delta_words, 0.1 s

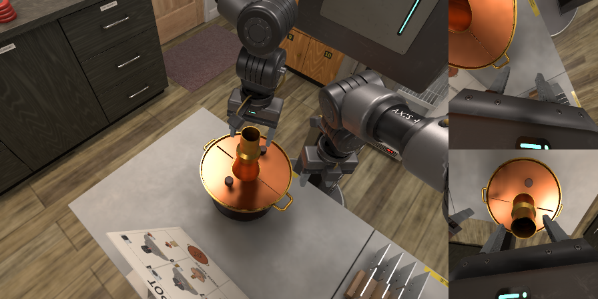R 68 519 416, 0 100 0, -95 0 32, 78. L 233 598 336, 0 100 0, 100 0 0, 54. Base. Camera 809, 1 81 59, 100 -1 0

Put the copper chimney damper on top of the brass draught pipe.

R right 3 up 29 away 6 tipaway 0 L right 0 B500500500
